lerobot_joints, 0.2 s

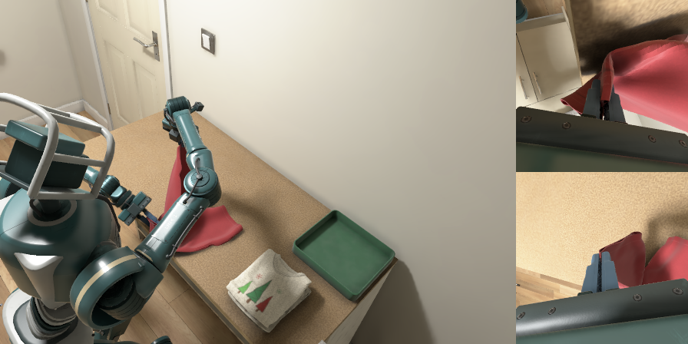R joints 106 -10 -87 57 -84 78 49, 512 174 250, 23 28 -93, 36 -91 -19, 3. L joints 42 66 -77 141 -140 28 158, 316 64 57, 34 -77 -54, 85 0 53, 7. Torso joints 336. Base. Camera -94 -702 1097, 56 48 -67, 71 -70 9
{"right_j1.pos": 105.9, "right_j2.pos": -10.2, "right_j3.pos": -86.9, "right_j4.pos": 57.4, "right_j5.pos": -83.5, "right_j6.pos": 78.0, "right_j7.pos": 49.5, "right_grip.pos": 2, "left_j1.pos": 41.6, "left_j2.pos": 66.4, "left_j3.pos": -76.8, "left_j4.pos": 141.0, "left_j5.pos": -140.3, "left_j6.pos": 28.4, "left_j7.pos": 157.8, "left_grip.pos": 7, "t1.pos": 336.1, "forward.pos": 0.0, "left.pos": 0.0, "turn_left.pos": 0.0}

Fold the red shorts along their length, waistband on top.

{"right_j1.pos": 105.5, "right_j2.pos": -12.0, "right_j3.pos": -86.0, "right_j4.pos": 56.3, "right_j5.pos": -83.5, "right_j6.pos": 76.3, "right_j7.pos": 48.5, "right_grip.pos": 0, "left_j1.pos": 39.2, "left_j2.pos": 68.6, "left_j3.pos": -73.9, "left_j4.pos": 141.1, "left_j5.pos": -136.1, "left_j6.pos": 27.2, "left_j7.pos": 153.4, "left_grip.pos": 6, "t1.pos": 337.0, "forward.pos": 0.2, "left.pos": 0.0, "turn_left.pos": 0.0}
